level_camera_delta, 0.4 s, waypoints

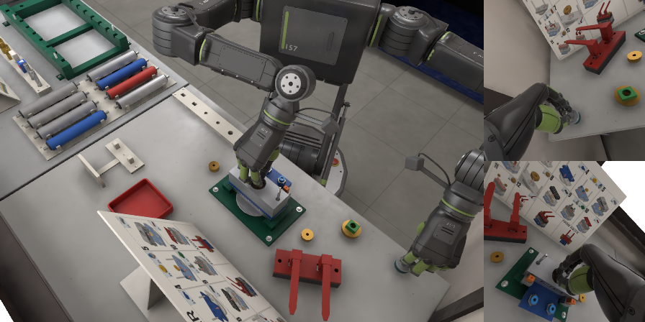R 45 657 425, 1 100 0, -71 0 -71, 2, tips 15 37 124, 24 54 126, 6 54 125, -10 40 61, -20 39 55. L 353 707 266, 0 100 0, 51 0 86, 2, tips 15 -38 124, 24 -55 126, 6 -55 125, -10 -40 61, -21 -39 55. Base. Camera 757, 1 81 58, 100 -1 0

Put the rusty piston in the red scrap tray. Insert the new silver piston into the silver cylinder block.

R500488500500500500498t501508498i499494498m500496498r500500497l500500498 L500487500500500500498t502487496i498508497m500506497r500499496l500499498 B500500500
